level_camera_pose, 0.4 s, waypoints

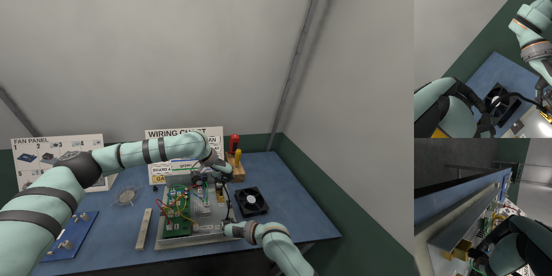R 78 574 264, -11 65 75, -99 1 -14, 0, tips 7 31 103, 13 50 104, 5 38 53. L 57 423 329, 0 100 0, -100 0 -10, 0, tips 15 -32 91, 16 -46 91, 5 -37 53. Base. Camera 644, 0 56 83, 100 0 0
R519643316489565575401501486000t500500500i500500500m500500500 L514606332500600500400500490000t500500500i500500500m500500500 B500500500

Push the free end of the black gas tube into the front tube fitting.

R519643316493565576401501490000t508521491i504480490m500500501 L514606332500600500401500490000t501493496i501506496
